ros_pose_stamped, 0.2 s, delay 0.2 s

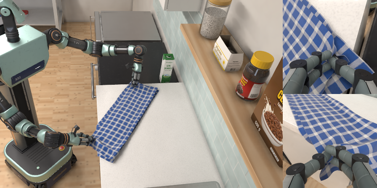R 637 -25 932, 32 80 -50, 95 -27 18, 0, tips 0 -6 145, 12 0 145, -12 5 147. L 539 498 935, 19 -46 -86, -75 50 -44, 0, tips 0 7 146, 12 -4 147, -12 -4 148. Camera 1348 -701 2194, -38 62 -68, 80 59 9
right_pose: {position: {x: 0.6366, y: -0.0247, z: 0.9324}, orientation: {x: -0.663, y: -0.558, z: -0.440, w: 0.236}}
right_gripper: {position: 0.0000}
right_thumb: {thumb_x: 0.0000, thumb_y: -0.0063, thumb_z: 0.1455}
right_index: {index_x: 0.0115, index_y: -0.0002, index_z: 0.1446}
right_middle: {middle_x: -0.0115, middle_y: 0.0053, middle_z: 0.1469}
left_pose: {position: {x: 0.5390, y: 0.4982, z: 0.9353}, orientation: {x: 0.428, y: -0.865, z: 0.260, w: 0.017}}
left_gripper: {position: 0.0000}
left_thumb: {thumb_x: 0.0000, thumb_y: 0.0068, thumb_z: 0.1462}
left_index: {index_x: 0.0115, index_y: -0.0044, index_z: 0.1471}
left_middle: {middle_x: -0.0115, middle_y: -0.0036, middle_z: 0.1477}

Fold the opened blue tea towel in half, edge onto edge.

right_pose: {position: {x: 0.6358, y: -0.0254, z: 0.9265}, orientation: {x: -0.663, y: -0.558, z: -0.440, w: 0.236}}
right_thumb: {thumb_x: 0.0000, thumb_y: 0.0113, thumb_z: 0.1356}
right_index: {index_x: 0.0115, index_y: -0.0092, index_z: 0.1394}
right_middle: {middle_x: -0.0115, middle_y: -0.0096, middle_z: 0.1397}
left_pose: {position: {x: 0.5371, y: 0.4981, z: 0.9290}, orientation: {x: 0.429, y: -0.865, z: 0.259, w: 0.018}}
left_thumb: {thumb_x: 0.0000, thumb_y: -0.0261, thumb_z: 0.1238}
left_index: {index_x: 0.0115, index_y: 0.0214, index_z: 0.1320}
left_middle: {middle_x: -0.0115, middle_y: 0.0242, middle_z: 0.1313}
